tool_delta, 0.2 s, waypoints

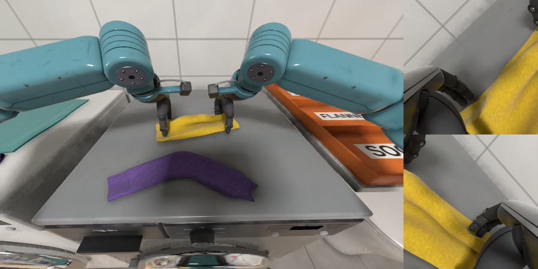R 67 239 349, 0 100 0, -19 0 98, 75, tips 15 7 125, 21 97 124, 4 97 124. L -109 239 337, 0 100 -1, 11 -1 -99, 71, tips 15 -4 124, 21 -90 125, 4 -90 125. Base. Head 0 40. Camera 259, 0 64 76, 100 0 0

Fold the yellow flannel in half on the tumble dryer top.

R500501501500500500495t500500500i500491502m500497501 L500500501500500500499t500499500i500500500m500499500 B500500500 E501500
